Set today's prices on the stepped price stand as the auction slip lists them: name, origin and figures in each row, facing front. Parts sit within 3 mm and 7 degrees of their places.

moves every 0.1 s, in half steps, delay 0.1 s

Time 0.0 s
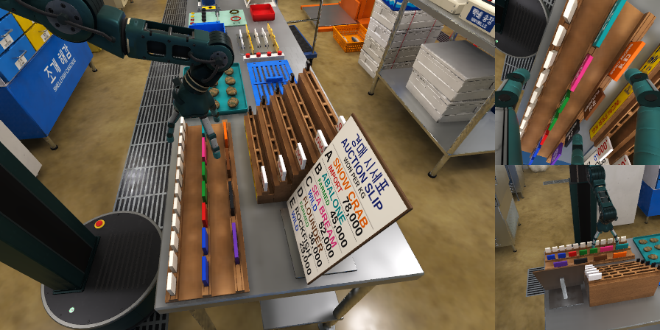C548 R467618389500600500600500507148t500416653i573542653m427542653e424536382

hold
R502498499t500506500i495497500m505497500
R503496500t500512500i490494500m510494500
R503496500t500511500i490494500m510494500
Rt500509500i491495500m509495500
Rt500506500i491495500m509495500
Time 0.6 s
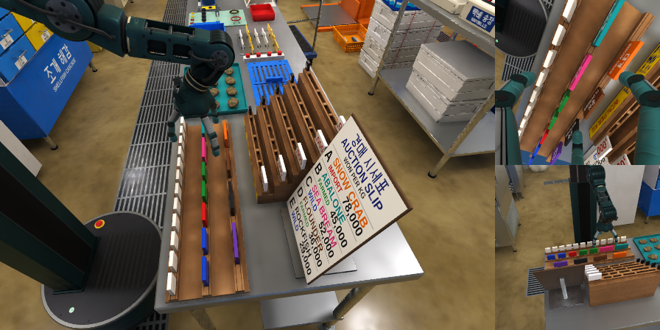C548 R467618389500600500600500507128t500427653i563536653m437536653e425535382

Rt500505500i491495500m509495500
Rt500505500i491495500m509495500
Rt500507500i491495500m509495500
R500496500t500508500i491495500m509495500e500496500
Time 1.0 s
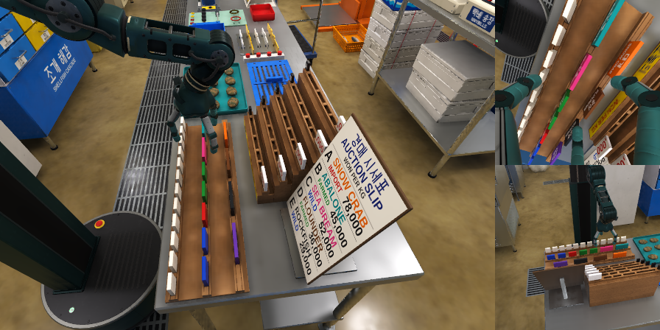C548 R467618389500600500600500507108t500434653i552530653m448530653e425535382

R500484500t500508500i490494500m510494500e500484500
R500470500t500508500i490494500m510494500e500470500
R499462498t500508500i490494500m510494500e500462500
R499466498t500508500i490494500m510494500e500464500
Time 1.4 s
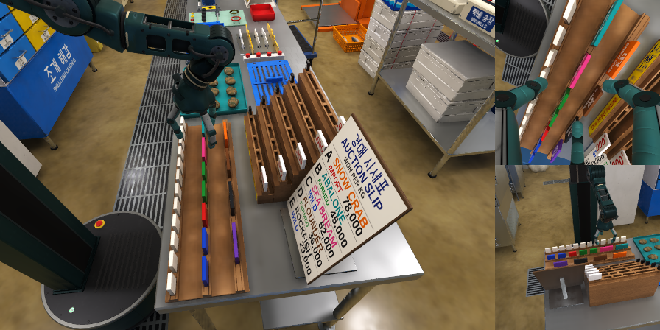C548 R468613389500600500600500507084t500444653i541524653m459524653e425530382

R499480498t500508500i489494500m511494500e500480500
R500494500t500511500i489494500m511494500e500494500
Rt500512500i489493500m511493500e501500502
Rt500513500i489494500m511494500
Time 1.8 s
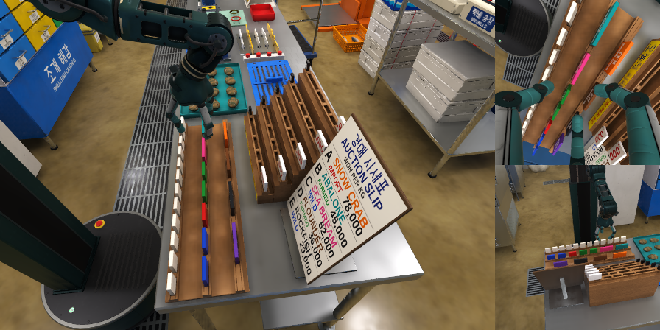C548 R467610389500600500600500507058t500456653i529517653m471517653e425527382

Rt500513499i494497499m506497499
Rt500513499i496497499m504497499
Rt500503499i496498498m504498498
R500500500t500509496i484491493m516491493
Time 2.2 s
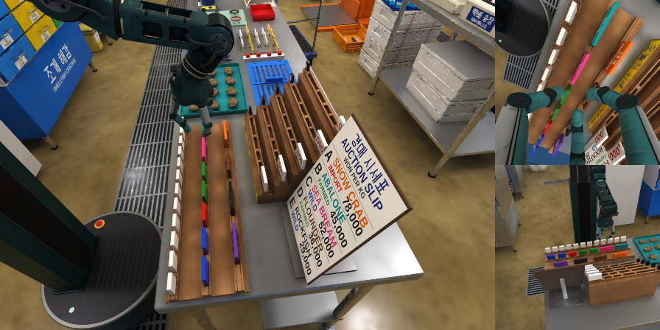C548 R467610389500600500600500507034t500472652i521512652m479512652e425527382

R501502494500504500500t500503500i499500500m501500500
R503508483499510498500t500502501
R504512468499518496500t500500503
R503518450498528494500t500501500i499500500m501500500
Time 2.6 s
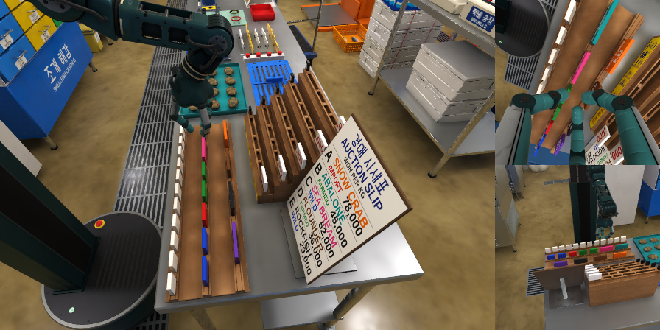C548 R468611387501600499600499503027t500475652i517510651m483510651e424528379

R500522436497536492500t500511495i485492493m515492493
R496526424496544491500t500502500i501501501m499501501
R488528412496552491500
R480528401495558489500
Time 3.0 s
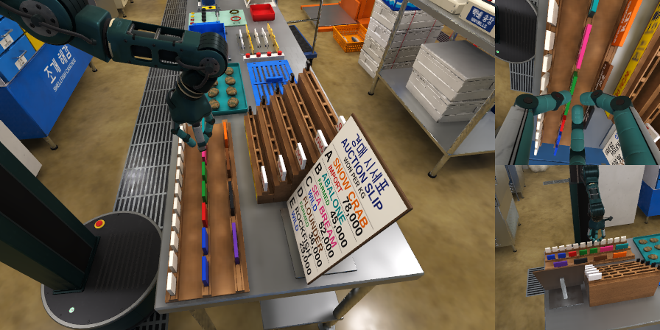C548 R468616372506600496597493475016t500480651i513507650m487507650e418537370

R468528395495564489500
R454526393496570491500
R439522393497574492500
R427518397498576494500
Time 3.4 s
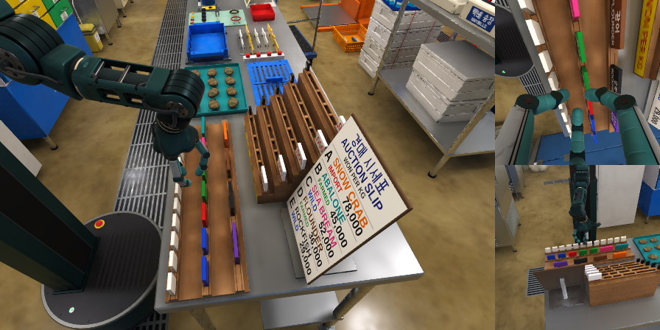C548 R460621350509599489574486434028t500478652i519511653m481511653e403549359

R415514406498578494500
R404508419499578496500
R396502435500578497500
R394496449503578498500
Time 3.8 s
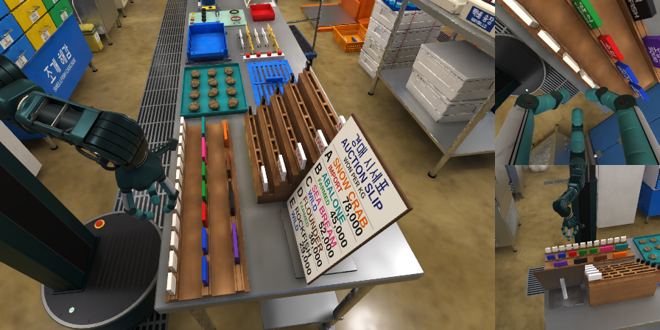C548 R441623332505599485526484405028t500478652i519511653m481511653e383559355

R392490464506576498500
R396484479508572497500
R404480493508566497500
R415478505509560499500
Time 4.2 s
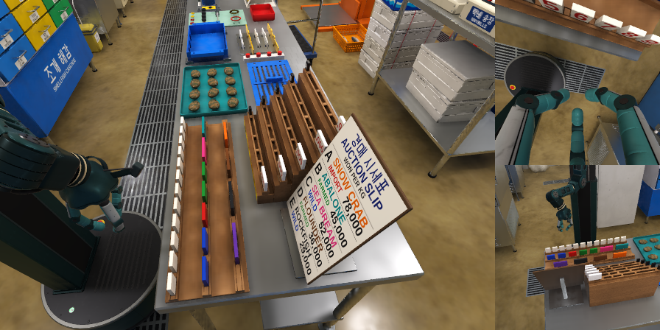C548 R419621325500599489473489404028t500478652i519511653m481511653e364564361

R425476513509554499500
R437476516509548499500
R447476519507542500500
R459478518506534498500
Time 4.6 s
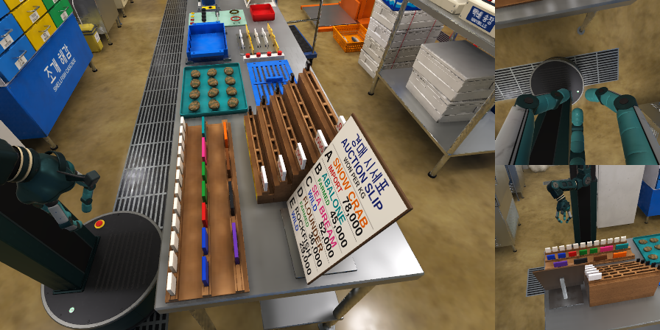C548 R404616328499600496439496421028t500478652i519511653m481511653e355565371

R469482515506526498500
R478488511504518499500
R488492507503510500500
hold
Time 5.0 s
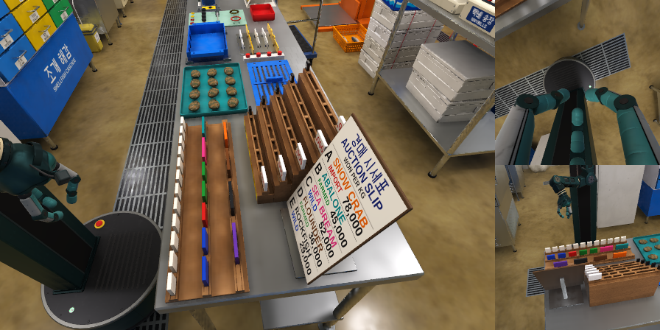C548 R398612331500600500426500433028t500478652i519511653m481511653e352565376

hold
hold
B502500503
B511500511
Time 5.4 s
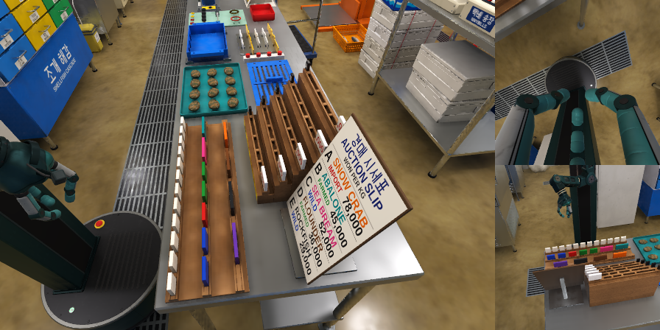C548 R398612332500600500426500433028t500478652i519511653m481511653e352565376

R501500502 B524501524
B538501538
B549502549
B557503558
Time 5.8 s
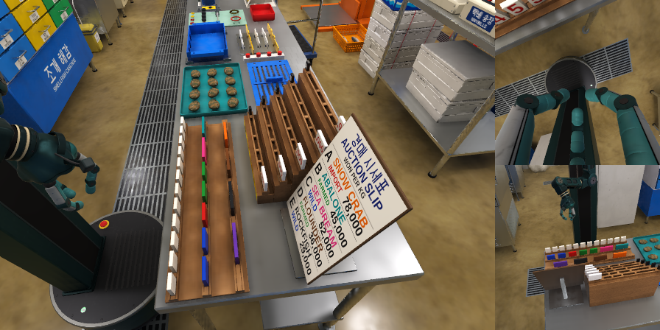C548 R415612340500600500432500426028t500478652i519511653m481511653e365565379

R505502504 B563504565
B565504566
B564504564
B561503560
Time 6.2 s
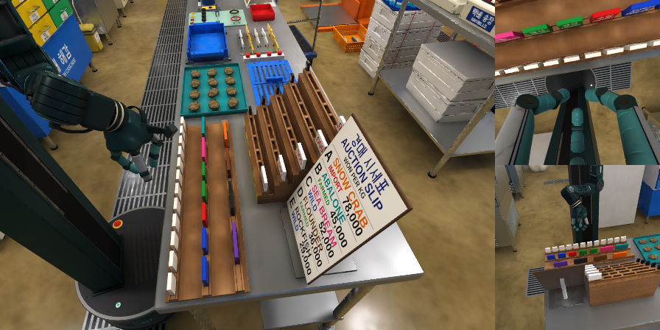C548 R446612360500600500448500415028t500478652i519511653m481511653e389565389

B555503554
B545502545
B532501533
B519501518
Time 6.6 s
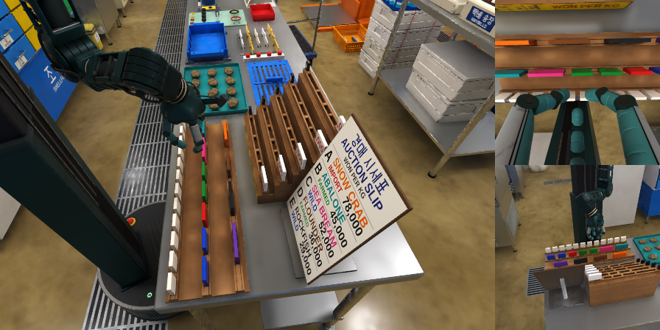C548 R466612379499600500460499408028t500478652i519511653m481511653e405565399

hold
hold
R496498495
hold
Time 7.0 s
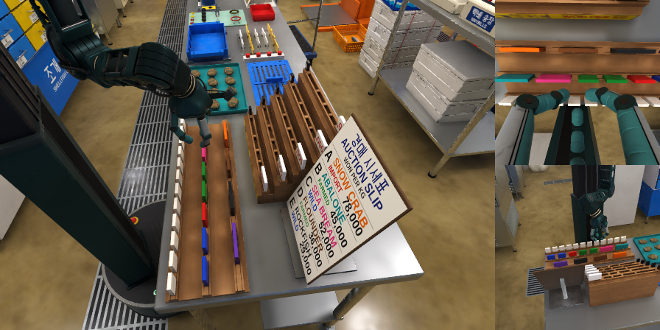C548 R467612380500600500461500408028t500478652i519511653m481511653e406565400

hold
hold
hold
hold
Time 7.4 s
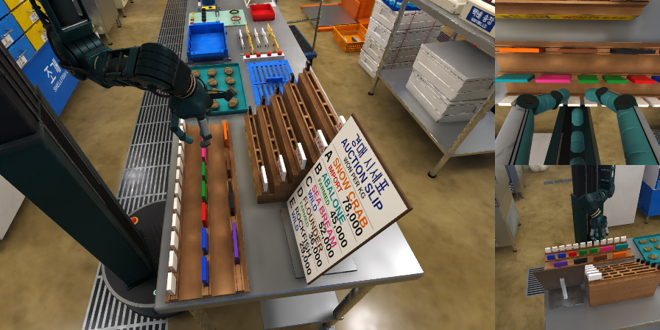C548 R467612380500600500461500408028t500478652i519511653m481511653e407565400

hold
hold
R512504486
R524510472
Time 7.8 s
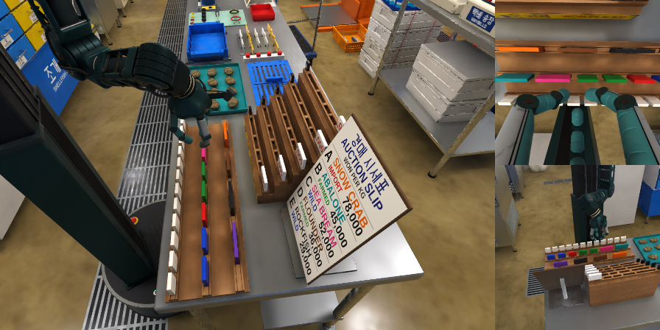C548 R468612379500600500461500408028t500478652i519511653m481511653e407565400

R541518451497500500500
R553524437494500499500
R560526426
R561530424494502499500
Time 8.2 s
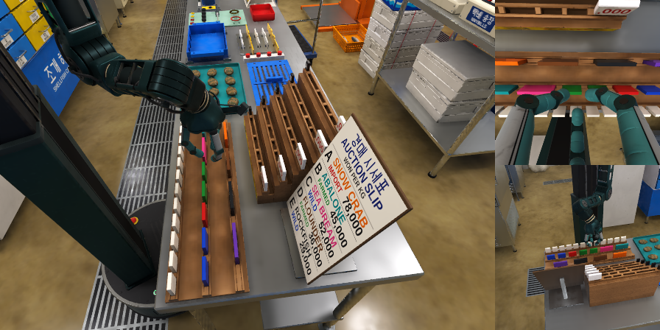C548 R478617367500600498461498408028t500478652i519511653m481511653e419565392

R557534426
R552536435496500498500
R537536453496500498500
R520534470
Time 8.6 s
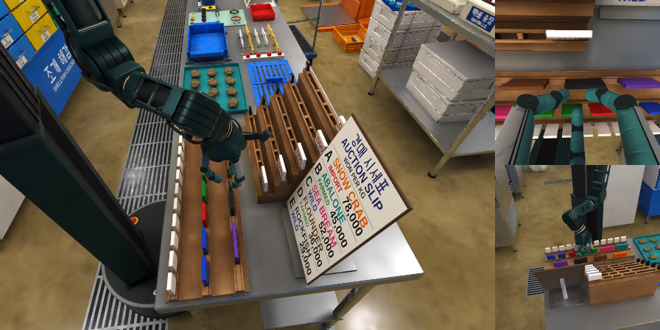C548 R488624353500600495460496408028t500478652i519511653m481511653e430562382

R508522487
hold
hold
hold
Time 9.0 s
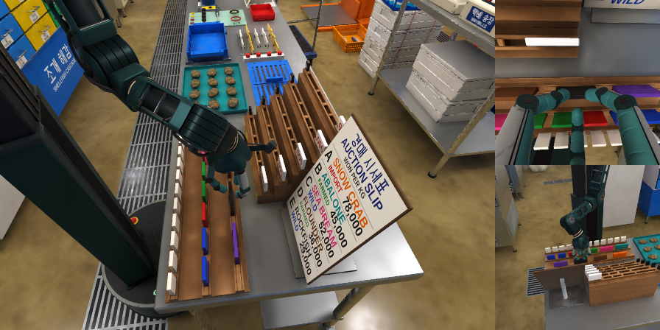C548 R489627351501600495460495408028t500478652i519511653m481511653e431561380

R501514502
R501530502
R500536500
R499532498t500503500i497498500m503498500
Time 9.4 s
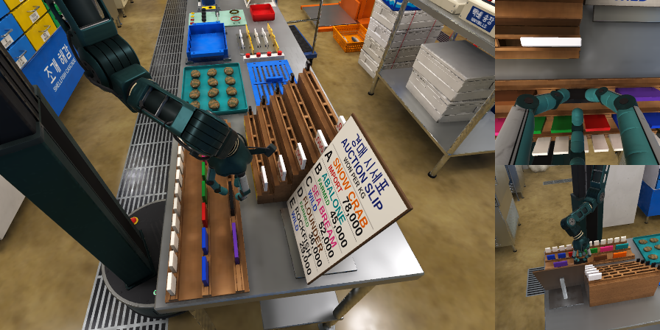C548 R489632352500600495460495409028t500478652i519511653m481511653e432561380

R497522500t500505500i495497500m505497500
R498510501t500505500
R498504501t500505500i495497500m505497500
Rt500505500i495497500m505497500
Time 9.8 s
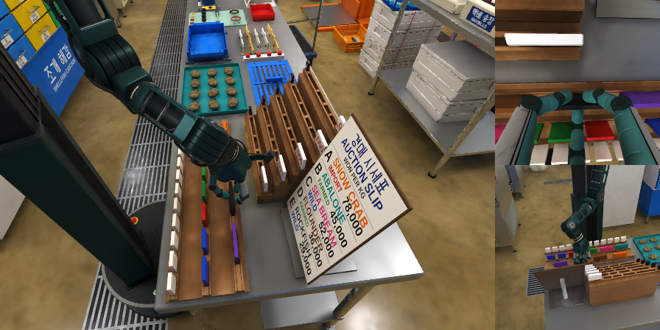C548 R489635352501600495460495409017t500483653i515508653m485508653e432560379

Rt500505500i495497500m505497500
Rt500505500i495497500m501500500
Rt500506500i494497499
R500500500t500506500i494496499
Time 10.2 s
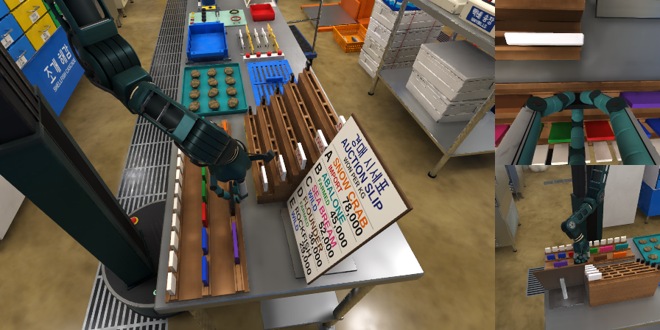C548 R489635352501600495460495409010t500488653i510506654m486508654e432561379

Rt500506499i498499499
Rt500504498i495497497m507496497
Rt500510494i487492491m517490491
R500498500t500516489i479488484m525486484
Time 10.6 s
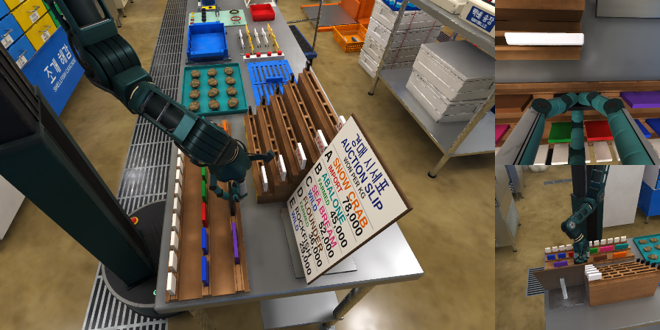C548 R489635352501600495460495409005t500492653i507504652m486508654e432561379

R500488500t500518488i477487482m527484481
R500478500i478487483
R500482500m526485482
R500492500
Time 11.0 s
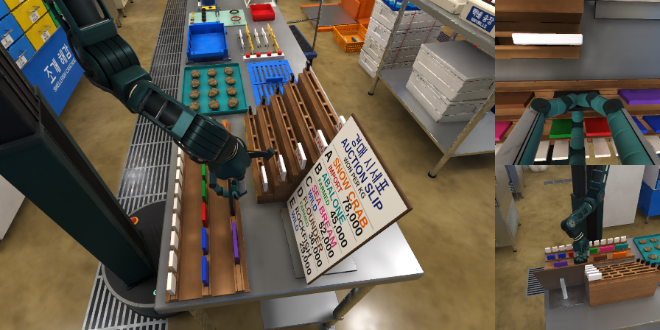C548 R489632352501600494460495409003t500493651i506503651m487508653e432561380

hold
hold
R502480499
R501458502
R501432519501500502500
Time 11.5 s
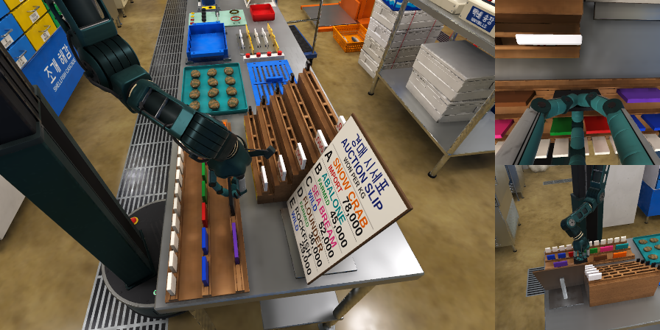C548 R489629351501600495460495409003t500493651i506503651m487508653e431561380

R499420543502500503500
R501436573502500503500
R505464598505500504500
R507488609505500504500
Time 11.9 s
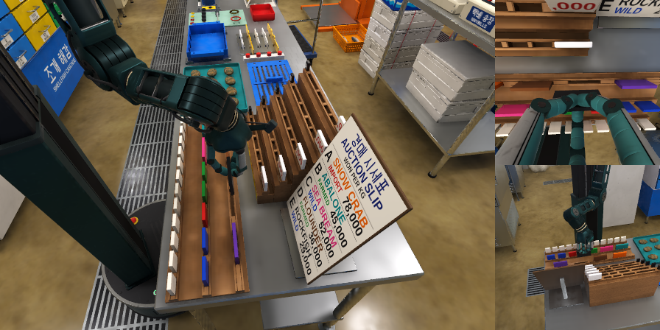C548 R490616362499600496460496408003t500494651i506503651m487508653e428563387

R509498607505500504500
R509502607505500504500
R508502610507500502500
R508506613507500502500
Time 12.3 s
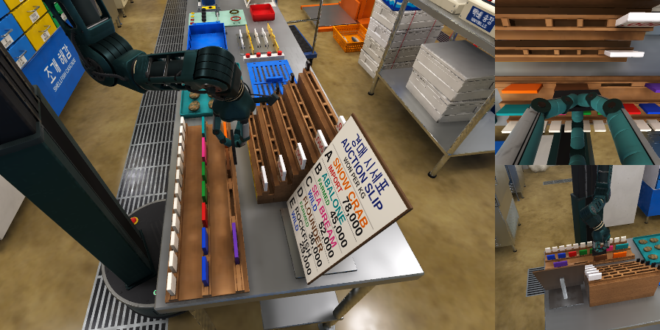C548 R491615385496600499460497408003t500494651i506503651m487508653e424564393

R509508615507500502500
R511508611
R514508601504500502500
R532510578504500502500
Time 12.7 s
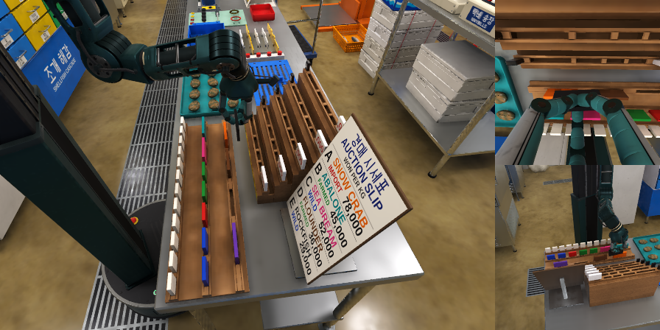C548 R493617409494600502460499408003t500494651i506503651m487508653e425564397

R550514555506500501500
R554516530
R544516513
R524510502
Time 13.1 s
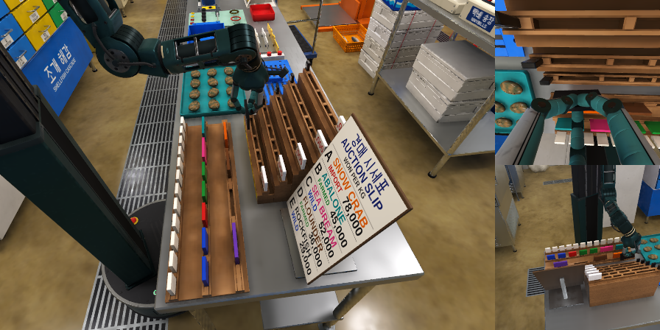C548 R503620419493600504460501408003t500494651i506503651m487508653e434562399

hold
R499500498
hold
R500502500
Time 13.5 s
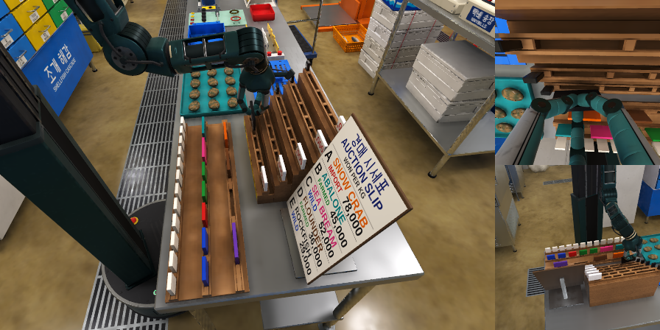C548 R505621419494600504460501408003t500494651i506503651m487508653e435562399

R500516500
R499528498499500498500
R499522491
R499510488
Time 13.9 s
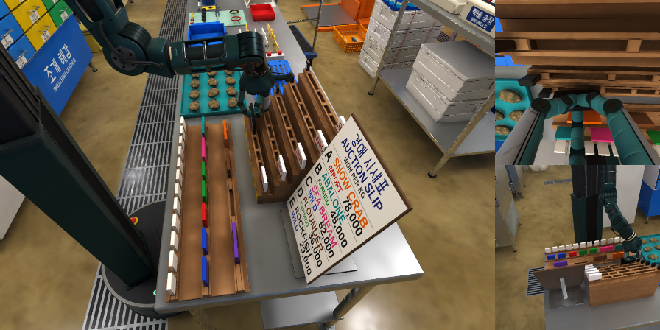C548 R505624419494600504460501408003t500494651i506503651m487508653e435562398

R500508493494500499500
R500510503489500498500
R500514507486500498500
R500514507486500498500
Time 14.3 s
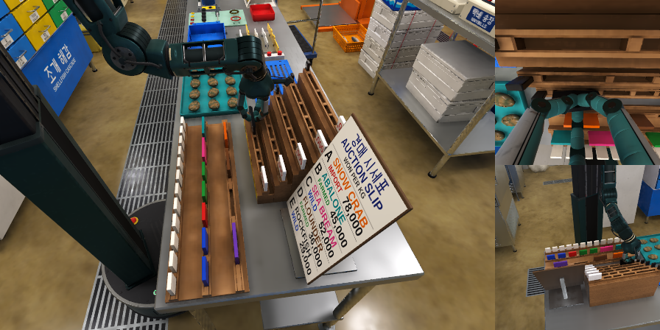C548 R504626418495600499460497408003t500494651i506503651m487508653e435562399

R501510504
hold
hold
hold
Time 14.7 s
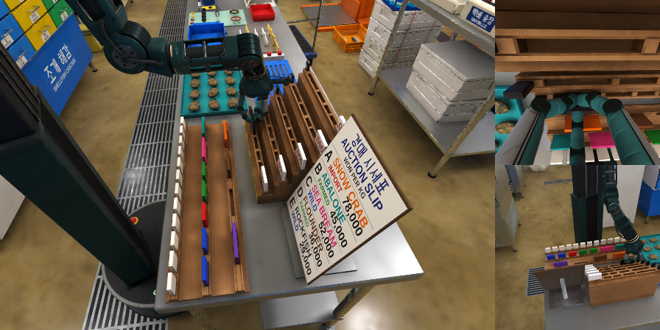C548 R505628419496600494460493409003t500494651i506503651m487508653e435562400

R500502497498500501500t500514491i481489486m524486484
Rt500504497i492496494m514492492
Rt500492500i506503500m502499498
Rt500488501i511506501m497502499
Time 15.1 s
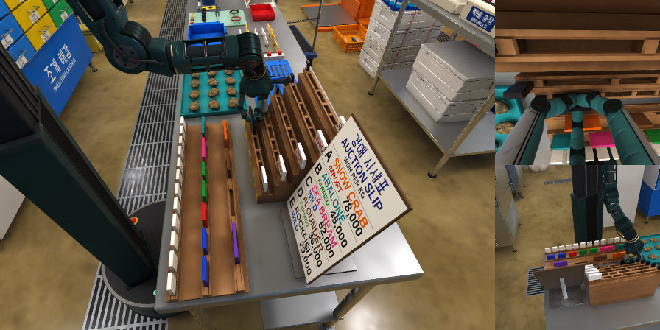C548 R505628419495600493460492409004t500492651i506503651m486508653e435562400

Rt500488502i512507502
Ri511506503m497502500
Ri504503501m499501500
hold
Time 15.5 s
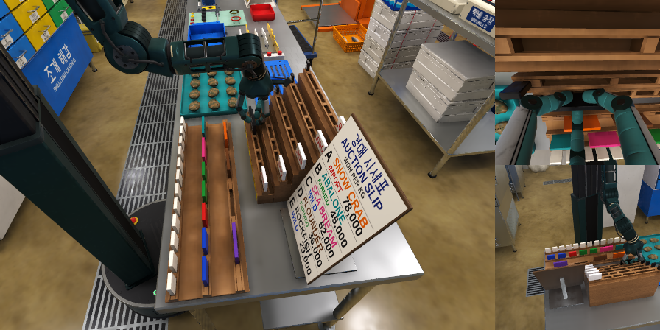C548 R504628418495600493460492409021t500482652i517510652m483510652e435562400

R501488502t500497501i501500501
R500468500
R498452494
R492446486t500501500i499499500
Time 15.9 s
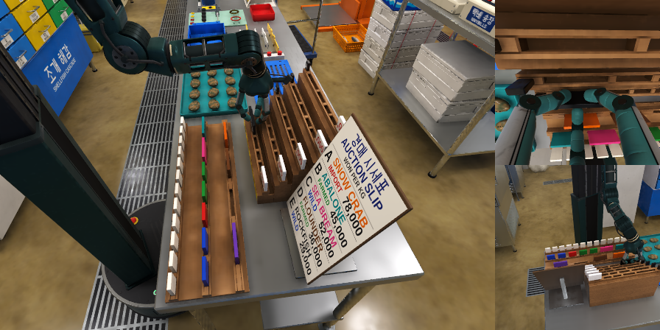C548 R504624418495600493460492409024t500479653i518510653m483510652e434562400

R485454462t500498499i502501499m497502500
R477476430497500500500
R472496407t500498500
R468508395497500500500
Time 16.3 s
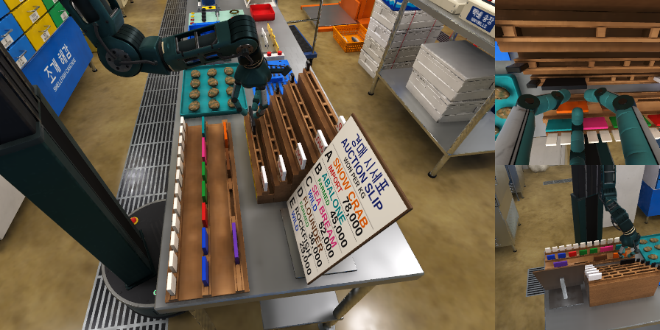C548 R501616408496600492460492409028t500478652i519511652m481511652e430563397

R467510390496500498500
R466512392496500498500
R467510393496500498500
R468508395494500499500
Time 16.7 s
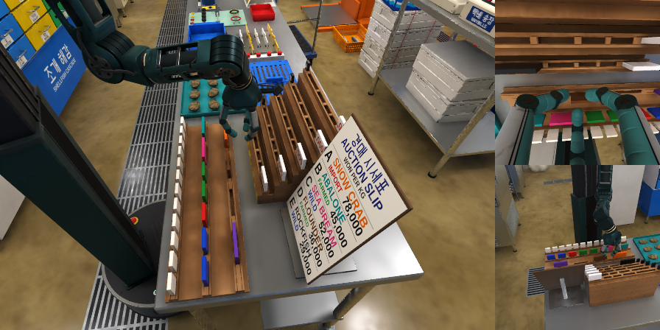C548 R494618386498600491460491409029t500477653i520511652m480511652e425564393

R469508394493500498500
R469508389
R468508388496500498500
R469506386494500499500
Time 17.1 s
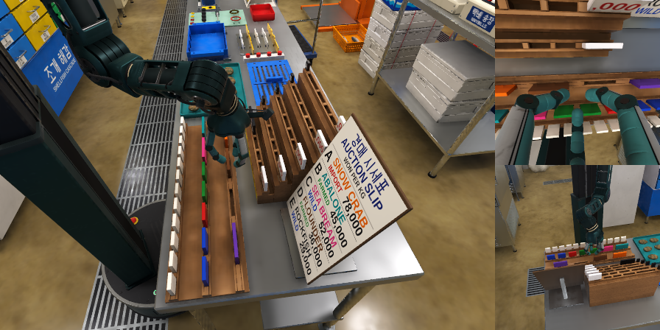C548 R487620363500599489460490409029t500477653i520511652m480511652e425564388

R469508386494500499500
R469510386494500499500
R466510389
R464508390497500500500
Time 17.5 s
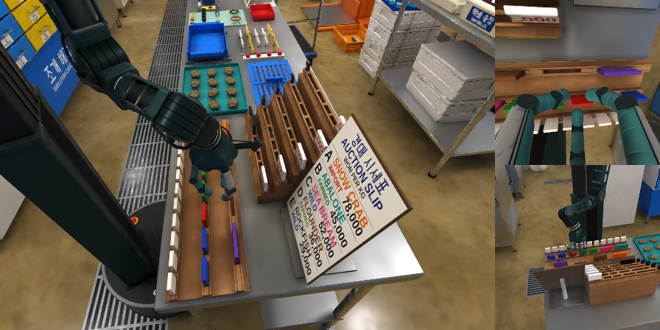C548 R480622339501599486459488409029t500477653i520511652m480511652e428561378

R472512407497500500500
R481524437497500500500
R489524468
hold
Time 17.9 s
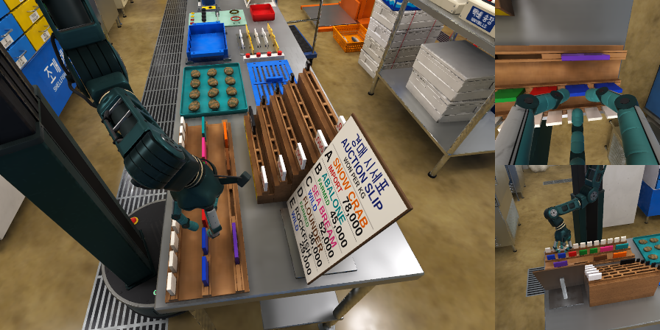C548 R475626322502599485460487409029t500477653i520511652m480511652e430558369

R500502500
hold
hold
R500518500
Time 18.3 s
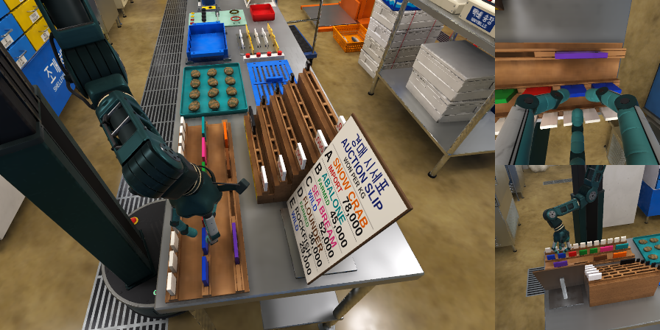C548 R475626322502599485459487410029t500477653i520511652m480511652e430558369

R500534503
R500540503
R501534502t500503500i498499500m502499500
R503522500t500505500i496498500m504498500
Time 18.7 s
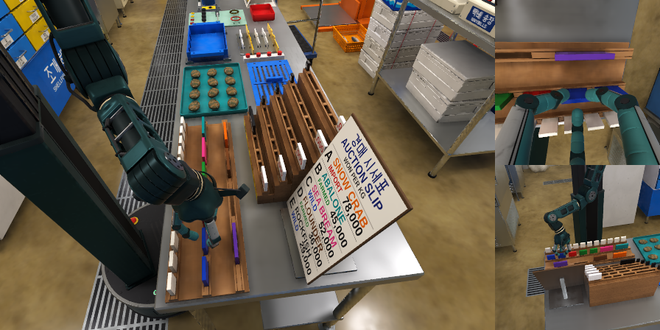C548 R474633322501599485459487410029t500478653i520511652m480511652e431557368

R501510502t500505500
R500504500t500505500i496498500m504498500
Rt500505500i496498500m504498500
R500500500t500505500i496498500m504498500
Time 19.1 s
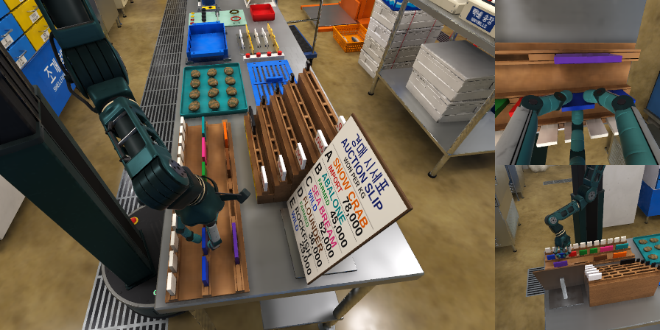C548 R475635322501599485460487410019t500484653i516509652m484509652e431557367

Rt500505500i496498500m504498500
Rt500505500i496498500m504497500
Rt500500499i496498500m500500499
Rt500499499i496497500m500500499
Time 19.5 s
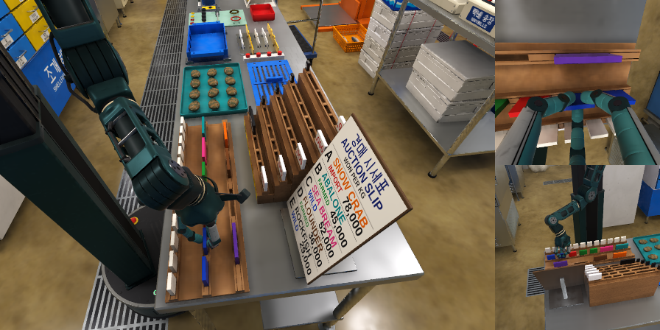C548 R475635322502599485459487410011t500488653i512507653m486508653e431557367

Ri495497500
Ri495497500
R500498500t500504498i495497496m506497497
R501488502t500511495i487492490m515491492
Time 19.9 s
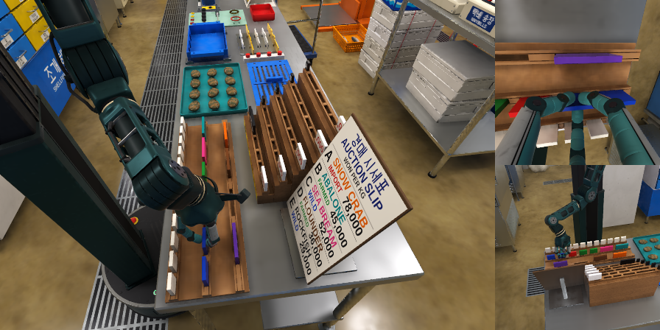C548 R475635322502599485459487410010t500487652i508505654m485509653e431557367

R503478500t500517491i479488483m523487485
R503482500t500516491i479488484m524486484
Rm525486484
hold
